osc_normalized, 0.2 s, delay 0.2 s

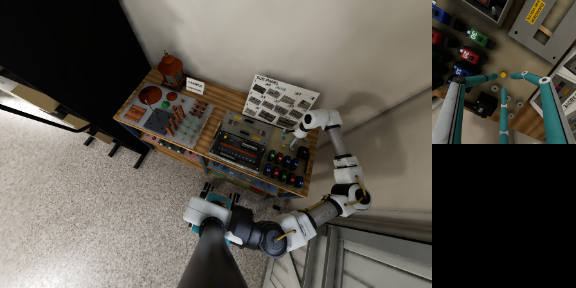R 602 -293 103, 0 1 -100, 100 -3 0, 36, tips 0 -24 200, 21 12 200, -21 12 200. Base. Camera 90 11 988, 35 14 -93, 36 -93 -1

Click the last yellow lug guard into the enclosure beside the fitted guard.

[0.001, 0.001, -0.048, 0.000, 0.000, 0.000, 0.59, 0.000, 0.000, 0.000, 0.000, 0.000, 0.000, 0.000, 0.000, 0.000, 0.000, 0.000, 0.000]
